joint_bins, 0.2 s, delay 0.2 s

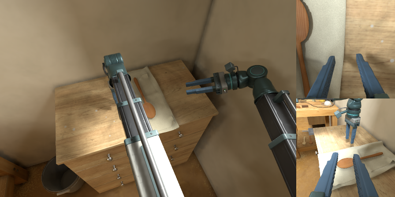R joints -25 121 121 69 -86 92, 557 305 1101, -33 87 -36, 94 35 0, 30. L joints 45 99 101 1 -90 9, 477 595 949, 1 -1 -100, -81 59 -1, 43. Torso joints 698. Camera 68 258 1624, 56 26 -79, 44 -90 1

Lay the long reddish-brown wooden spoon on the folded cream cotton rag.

128 128 128 128 128 128 96 142 128 128 127 128 123 150 128
